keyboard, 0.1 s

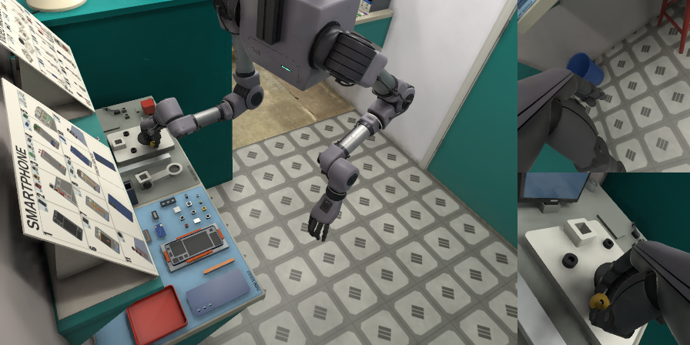R -352 960 1025, -1 100 -1, -79 0 61, 17, tips 16 31 124, 22 63 125, 5 63 125, -12 42 56, -28 39 51. L 277 1031 740, 31 94 15, 73 -34 59, 96, tips 15 12 123, 26 -105 124, 5 -106 125, -16 -106 122, -40 -102 103. Base. Camera 1857, 4 73 68, 100 -5 0

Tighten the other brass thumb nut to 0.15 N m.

R> e10 x14 thumb -1 -5 1 index 0 3 1 middle 0 2 1 ring 0 -1 0 little 0 -1 0
